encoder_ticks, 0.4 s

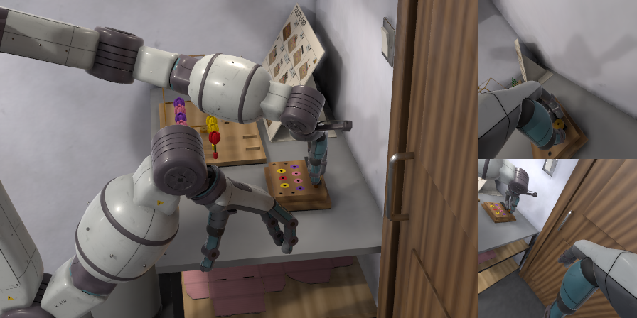R joints 20 0 31 137 15 -112 -22, 468 -377 257, 0 0 -100, 100 0 0, 119, tips 21 -13 152, 30 130 154, 6 130 155. L joints 74 10 -79 55 29 -88 106, 859 54 84, 1 -2 -100, -56 -83 1, 24, tips 21 -36 153, 34 -81 155, 9 -80 154. Torso joints 554. Base. Camera 8 -1395 1068, 36 80 -49, 90 -42 -3
2271,2047,2399,3608,2216,772,1794,119,21,-13,152,30,130,154,6,130,155,2889,2158,1144,2675,2383,1050,3251,24,21,-36,153,34,-81,155,9,-80,154,554,0,0,2048

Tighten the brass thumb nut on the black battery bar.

2268,2046,2399,3607,2216,774,1794,119,21,-13,152,30,130,154,6,130,155,2916,2010,1169,2386,2432,970,3427,25,21,-36,153,34,-81,154,9,-81,154,555,0,0,2048
